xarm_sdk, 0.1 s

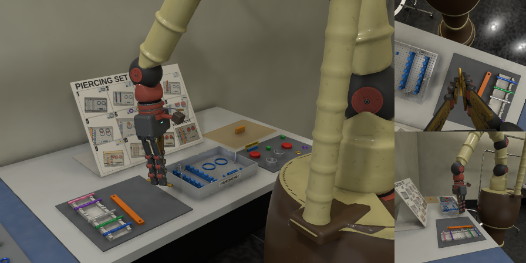R 434 252 80, -15 -4 -99, -48 87 3, 7. Base. Camera -428 726 605, 77 -52 -37, -56 -83 2
arm.set_servo_cartesian([433.6, 251.6, 79.7, 178.1, -8.6, -150.7])
arm.set_gripper_position(44)
base.move(0.0, 0.0, 0.0)

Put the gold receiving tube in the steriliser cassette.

arm.set_servo_cartesian([435.3, 222.2, 80.0, 176.5, -9.7, -137.0])
arm.set_gripper_position(29)
